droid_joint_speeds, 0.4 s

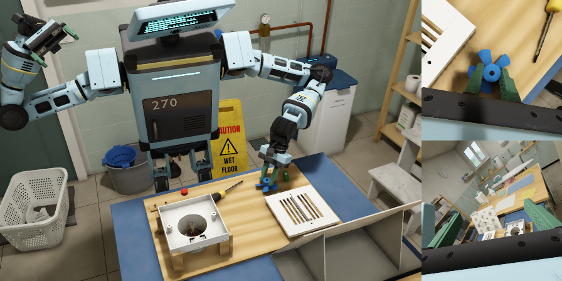R joints 48 72 59 138 -70 89 60, 214 -345 584, 89 45 -7, 37 -82 -44, 110. L joints 52 74 -63 128 -111 58 -6, 354 271 49, 21 -33 -92, -85 -53 0, 29. Torso joints 501. Base. Camera 1322 -148 988, -79 17 -59, 24 97 -3

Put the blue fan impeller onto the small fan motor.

[0.00, -0.01, -0.01, 0.00, -0.01, 0.00, -0.01, 0.00, 0.26, -0.29, 0.15, 0.10, -0.01, 0.46, 0.48, 1.00, 0.000, 0.000, 0.000, 0.000]
